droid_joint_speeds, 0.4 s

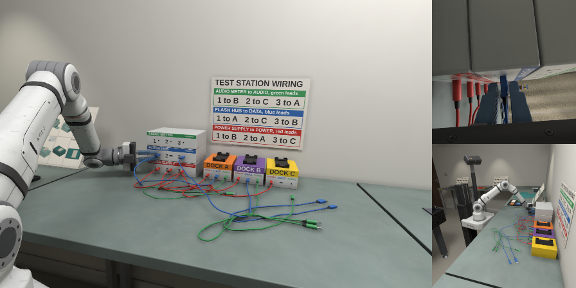R joints -36 49 92 -92 89 52, 675 167 85, 62 -79 0, 0 0 100, 14. Torso joints 400. Base. Camera -42 -416 324, 90 39 -20, 40 -92 4

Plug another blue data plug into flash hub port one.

[-0.02, -0.01, 0.00, 0.03, 0.00, -0.02, 0.84, 0.000, 0.000, 0.000, 0.000]
